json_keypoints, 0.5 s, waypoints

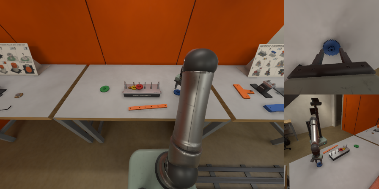R 570 -174 44, 0 0 -100, -70 -72 0, 52. Camera 11 149 615, 66 -1 -75, -2 -100 0
{"arm": {"points": [570.2, -173.4, 163.5, 595.0, -148.0, 43.4, 544.9, -199.5, 43.6]}}

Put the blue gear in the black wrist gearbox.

{"arm": {"points": [569.3, -171.6, 144.0, 594.1, -146.2, 23.9, 543.9, -197.7, 24.1]}}
